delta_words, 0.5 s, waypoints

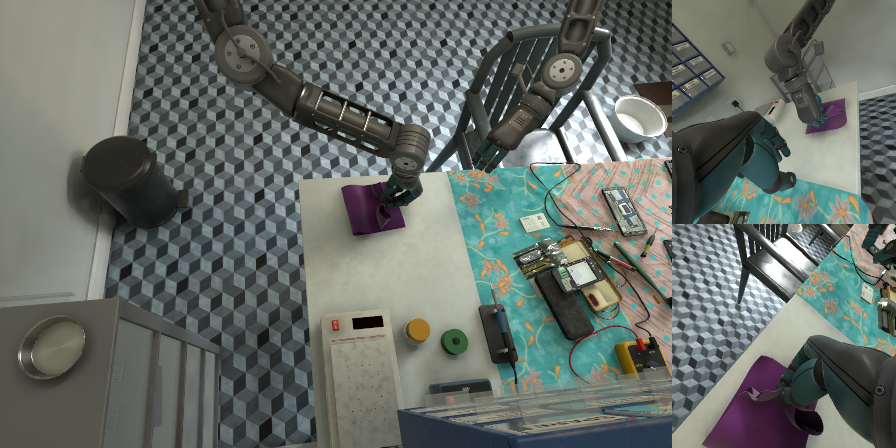R 186 827 451, -47 88 -9, 87 48 14, 0, tips 8 40 124, 17 50 125, 2 52 128, -13 47 122. L 397 716 498, -13 98 -16, 68 21 71, 24, tips 15 -27 124, 21 -66 125, 4 -66 125, -13 -66 121. Base. Camera 859, 6 91 40, 100 -7 0

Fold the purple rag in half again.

R right 8 up 2 away 2 tipaway 0t509523491i502486495m503489494r500501500 L right 0 tipaway 0 open 1t500500500i500500500m500500500 B500499500
